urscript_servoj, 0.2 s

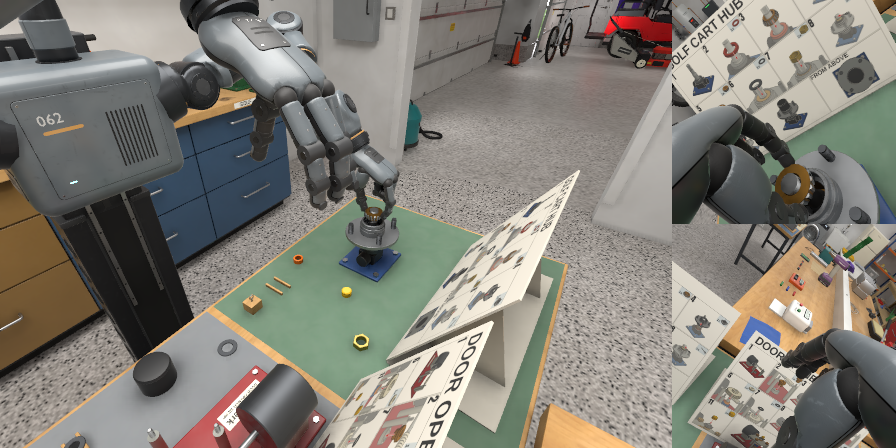R joints 98 39 -52 73 -114 95 -130, 611 22 404, 0 0 -100, 100 0 0, 96, tips 17 -13 122, 29 106 123, 6 107 125, -18 107 121. L joints 6 108 -24 134 50 -46 75, 507 351 148, 2 0 -100, -98 -17 -2, 21, tips 17 -20 123, 26 -72 124, 6 -45 63, -14 -43 56. Torso joints 686. Camera 843 -201 554, -52 64 -57, 78 63 0
servoj([1.7121, 0.6751, -0.9133, 1.2768, -1.9935, 1.6538, -2.2653]) # right
rq_move(0) # right
set_thumb([0.017, -0.013, 0.122]) # right
set_index([0.029, 0.106, 0.123]) # right
set_middle([0.006, 0.107, 0.125]) # right
set_ring([-0.018, 0.107, 0.121]) # right
servoj([0.0998, 1.8874, -0.4210, 2.3311, 0.8691, -0.7977, 1.3078]) # left
rq_move(199) # left
set_thumb([0.017, -0.020, 0.123]) # left
set_index([0.026, -0.072, 0.124]) # left
set_middle([0.006, -0.045, 0.063]) # left
set_ring([-0.014, -0.043, 0.056]) # left
set_torso([0.686])

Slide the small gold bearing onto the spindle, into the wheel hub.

servoj([0.0962, 1.8646, -0.4279, 2.3264, 0.8468, -0.8055, 1.3072]) # left
rq_move(239) # left
set_thumb([0.018, -0.033, 0.121]) # left
set_index([0.025, -0.060, 0.122]) # left
